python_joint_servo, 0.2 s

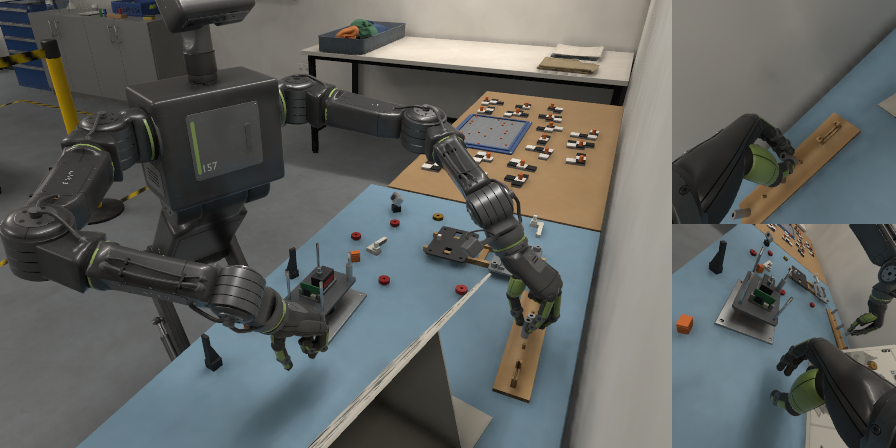R joints 84 37 -95 80 120 -60 -63, 505 -107 58, 0 0 -100, -8 100 0, 30, tips 15 25 125, 24 70 125, 7 70 126, -10 40 66, -21 39 60. L joints 85 29 -94 56 61 -56 51, 703 250 69, 0 0 -100, -97 -23 0, 4, tips 15 -36 123, 24 -54 125, 6 -56 125, -10 -41 58, -21 -40 52. Torso joints 375. Base. Camera 1047 -435 673, -69 53 -50, 61 79 -2
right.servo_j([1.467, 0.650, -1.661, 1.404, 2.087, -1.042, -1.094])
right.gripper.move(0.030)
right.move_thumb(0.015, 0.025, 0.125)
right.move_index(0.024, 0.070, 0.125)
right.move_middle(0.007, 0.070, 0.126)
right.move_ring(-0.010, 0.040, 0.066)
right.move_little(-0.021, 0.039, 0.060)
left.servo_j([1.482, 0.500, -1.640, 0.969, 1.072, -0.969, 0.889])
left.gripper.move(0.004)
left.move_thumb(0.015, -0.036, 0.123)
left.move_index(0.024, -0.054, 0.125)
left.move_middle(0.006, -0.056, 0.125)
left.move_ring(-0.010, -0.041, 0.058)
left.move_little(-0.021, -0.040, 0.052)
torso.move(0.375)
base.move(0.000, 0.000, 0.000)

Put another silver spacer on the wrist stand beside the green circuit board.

right.servo_j([1.463, 0.649, -1.662, 1.403, 2.086, -1.039, -1.097])
right.move_middle(0.006, 0.070, 0.126)
right.move_little(-0.021, 0.039, 0.059)
left.servo_j([1.532, 0.543, -1.634, 1.111, 1.055, -1.058, 0.961])
left.gripper.move(0.000)
left.move_thumb(0.016, -0.047, 0.120)
left.move_index(0.022, -0.047, 0.122)
left.move_middle(0.006, -0.049, 0.122)
left.move_ring(-0.011, -0.042, 0.057)
torso.move(0.377)
